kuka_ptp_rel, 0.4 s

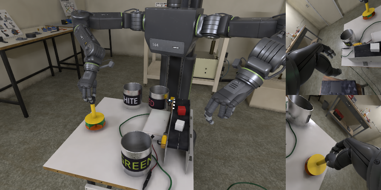R joints 94 50 -112 111 50 -49 64, 540 -164 813, 0 0 -100, 97 26 0, 24, tips 13 19 104, 19 55 105, 4 56 105, -8 36 47, -18 35 43. L joints 110 69 -116 93 112 -48 -26, 548 340 902, 0 0 -100, -77 64 0, 44, tips 13 -11 104, 20 -68 106, 5 -68 105, -8 -34 55, -19 -34 49. Torso joints 623. Base. Camera 1010 344 1196, -77 -42 -48, -48 87 2

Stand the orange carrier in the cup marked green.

R: PTP_REL {A1 2.64, A2 -0.62, A3 1.39, A4 -0.13, A5 4.86, A6 -1.20, A7 -3.67}
R: GRIP(8.8)
R: SET_thumb({thumb_x 0.0, thumb_y 2.0, thumb_z -0.9})
R: SET_index({index_x -0.1, index_y -1.9, index_z -1.0})
R: SET_middle({middle_x 0.0, middle_y -1.0, middle_z -1.0})
L: PTP_REL {A1 -0.03, A2 -0.03, A3 0.00, A4 -0.06, A5 0.04, A6 0.00, A7 -0.05}
L: GRIP(44.5)
